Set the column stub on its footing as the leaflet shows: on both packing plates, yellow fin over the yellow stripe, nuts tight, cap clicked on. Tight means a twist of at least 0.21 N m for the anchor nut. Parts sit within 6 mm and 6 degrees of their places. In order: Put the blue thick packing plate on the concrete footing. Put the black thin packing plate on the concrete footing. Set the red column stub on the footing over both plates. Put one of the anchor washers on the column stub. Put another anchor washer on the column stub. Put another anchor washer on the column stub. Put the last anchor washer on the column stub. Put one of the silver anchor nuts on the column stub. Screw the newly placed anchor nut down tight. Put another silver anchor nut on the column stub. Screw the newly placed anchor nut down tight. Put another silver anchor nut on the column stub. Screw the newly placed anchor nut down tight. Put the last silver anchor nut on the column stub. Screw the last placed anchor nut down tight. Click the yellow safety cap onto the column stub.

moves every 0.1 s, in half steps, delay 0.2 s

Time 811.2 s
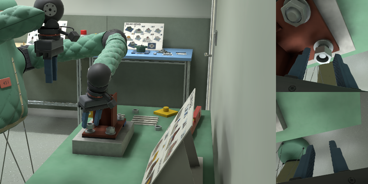C514 R434569555501600500486500401028e319561531 L456627618480595523424500435043e470558731

L497496504500500500500
L497496504500500500496
hold
L497496504500498500500
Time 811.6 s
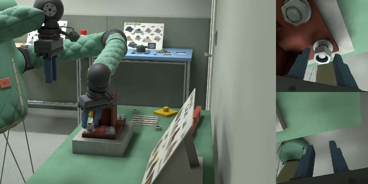C514 R434569555501600500486500401028e319561531 L456627618480595523425500434043e470558731

L497496504500498500496
hold
L498498501500500500496
hold
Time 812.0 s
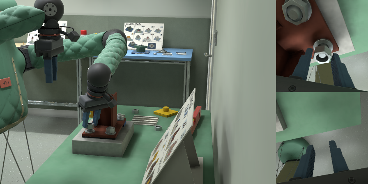C514 R434569555501600500486500401028e320561531 L456627618480595523425500434035e470558731

L499496503500500500496
hold
L497496504500500500496
hold
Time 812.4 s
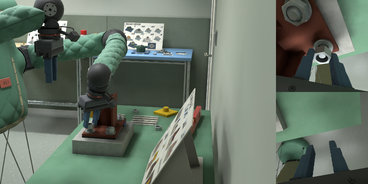C514 R434569555501600500486500401028e320561531 L456627618480595523425500434029e470558731

hold
R497496504
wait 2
L497496504500516500500
L497496504500534500500
L496496502500540500500
L496496502500540500500
L496496502500540500500
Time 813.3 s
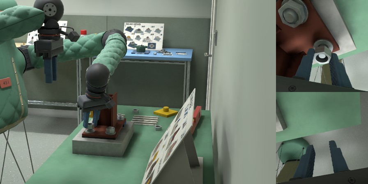C514 R434569555501600500486500401028e319561531 L456627617483595525418500443029e470558730

L496496502500540500500
L497496504500542500500
L497496504500542500500
L497496504500540500500
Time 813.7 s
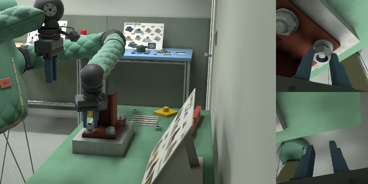C514 R434569555501600500486500401028e319561531 L456627617491595529405501469029e469558728

L497496504500540500500
L496496502500540500500
L496496502501540502500
L497496504501540502500
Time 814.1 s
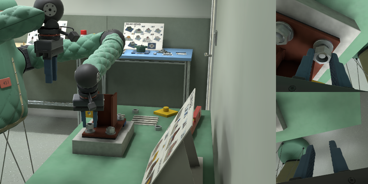C514 R434569555501600500486500401028e319561531 L456627617500595530400501499029e468558727

L497496504500540500500
L497496504502542499500
L497496504502540499500
L497496504500540500500
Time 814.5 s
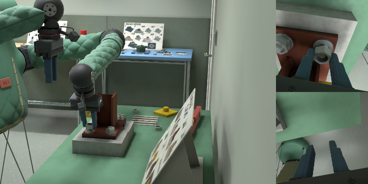C514 R434569555501600500486500401028e319561531 L456627617510595528405501532029e468557727

L496496505501540502500
L496496505501540502500
L495496503500540500500
L495496503503540501500
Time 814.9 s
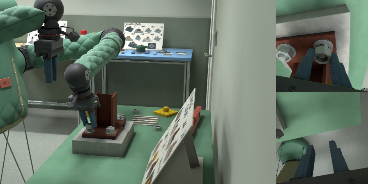C514 R434569555501600500486500401028e319561531 L457627617518595525417501555029e468556728

L496496505503540501500
L496496505500540500500
L496496505501540502500e501500502
L496496505503540501500
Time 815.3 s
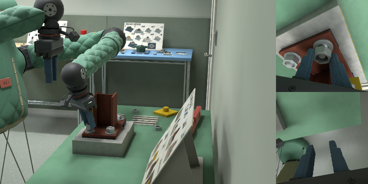C514 R434569555501600500486500401028e319561531 L457627617525595518440501580029e469556731

L496498505502540499500
L496498505501540502500
L496498505501538502500
L496498505501524502500
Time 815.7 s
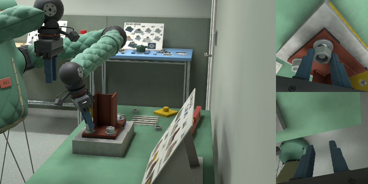C514 R434569555501600500486500401028e319561531 L456627616530595511462501593029e470554733

hold
hold
L499496503500500500500
hold
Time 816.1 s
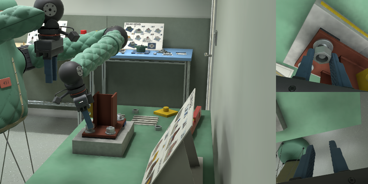C514 R434569555501600500486500401028e319561531 L456627616531595506479501598029e471555735

hold
hold
L499496503500500500515
L499496503500500500513
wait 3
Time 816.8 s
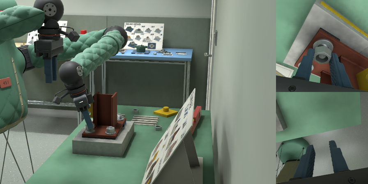C514 R434569555501600500486500401028e319561531 L456627616531595506479501598040e471555735

L496498505500488500500
L493498504500472500500
L495498503500462500500
L496498502500460500500
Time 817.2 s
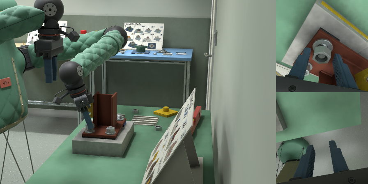C514 R434569555501600500486500401028e319561531 L456627617530595508473501596042e471555735

L499496503500460500500
L499496503500460500500
L497496504500460500500
L497498504500460500500
